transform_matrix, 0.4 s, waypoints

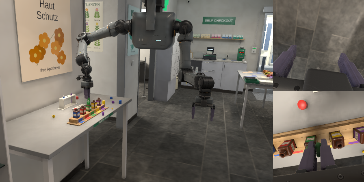R 291 -427 1015, 0 0 -100, -100 7 0, 14. L 465 420 1026, 0 0 -100, 0 -100 0, 94. Base. Camera 1745 386 1473, -93 -27 -24, -29 96 3
right matrix: -0.067 -0.998 0.003 0.291 -0.998 0.067 -0.002 -0.427 0.001 -0.003 -1.000 1.015; gripper: 0.014
left matrix: 1.000 0.000 0.000 0.465 0.000 -1.000 0.000 0.420 0.000 0.000 -1.000 1.026; gripper: 0.094
base: 0.000 0.000 0.000

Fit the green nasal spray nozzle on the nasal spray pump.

right matrix: -0.067 -0.998 -0.002 0.320 -0.998 0.067 0.000 -0.403 0.001 0.002 -1.000 1.056; gripper: 0.000
